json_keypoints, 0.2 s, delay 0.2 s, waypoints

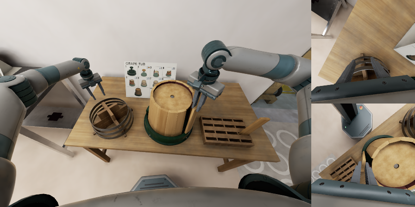R 446 -227 338, -5 -4 -100, 81 58 -6, 14. L 742 365 144, -4 -3 -100, 55 -84 0, 60. Base. Head -5 52. Camera 133 -6 789, 61 -5 -79, -8 -100 0
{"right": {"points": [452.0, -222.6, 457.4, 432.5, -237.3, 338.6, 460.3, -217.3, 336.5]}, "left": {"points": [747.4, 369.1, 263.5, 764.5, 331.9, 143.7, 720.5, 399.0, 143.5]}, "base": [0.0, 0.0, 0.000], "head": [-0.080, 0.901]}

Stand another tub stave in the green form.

{"right": {"points": [453.7, -220.9, 456.8, 439.7, -230.7, 337.6, 456.1, -218.7, 336.4]}, "left": {"points": [747.5, 368.2, 264.3, 764.5, 331.1, 144.5, 720.5, 398.2, 144.4]}, "base": [-0.4, -0.7, 0.000]}
